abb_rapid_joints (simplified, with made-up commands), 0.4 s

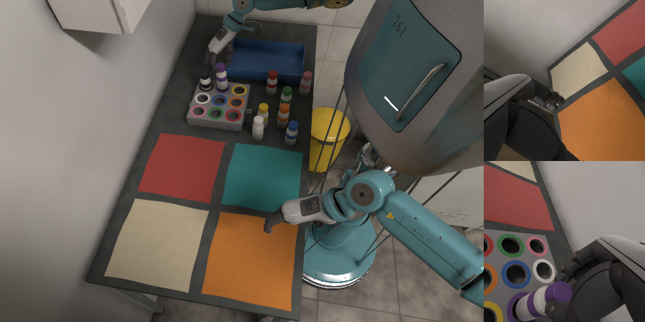R joints 0 35 10 72 63 -53 -49, 396 -468 145, 1 0 -100, 95 33 1, 24, tips 15 27 124, 22 66 125, 4 67 125. L joints 15 47 -61 122 2 -65 61, 334 170 203, 0 0 -100, -98 19 0, 96, tips 15 12 123, 21 -106 124, 4 -106 125. Torso joints 553. Base. Camera 506 400 885, -11 -53 -84, -98 21 0
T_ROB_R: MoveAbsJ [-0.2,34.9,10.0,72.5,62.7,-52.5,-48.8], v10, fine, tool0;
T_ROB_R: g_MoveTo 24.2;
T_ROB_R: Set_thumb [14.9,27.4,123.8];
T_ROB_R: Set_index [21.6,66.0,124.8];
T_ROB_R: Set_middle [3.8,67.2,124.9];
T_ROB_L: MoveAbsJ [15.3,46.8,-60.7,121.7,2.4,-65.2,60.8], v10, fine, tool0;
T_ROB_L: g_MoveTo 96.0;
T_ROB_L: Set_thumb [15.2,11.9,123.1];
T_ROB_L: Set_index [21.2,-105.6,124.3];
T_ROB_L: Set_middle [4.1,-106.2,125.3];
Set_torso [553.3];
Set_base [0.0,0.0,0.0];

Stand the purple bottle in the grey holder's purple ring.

T_ROB_R: MoveAbsJ [0.6,34.2,9.4,70.1,63.1,-51.4,-50.7], v30, fine, tool0;
T_ROB_R: g_MoveTo 9.3;
T_ROB_R: Set_thumb [16.0,40.4,120.5];
T_ROB_R: Set_index [20.8,56.9,122.2];
T_ROB_R: Set_middle [4.1,63.2,123.6];
Set_base [0.1,-0.1,0.0];
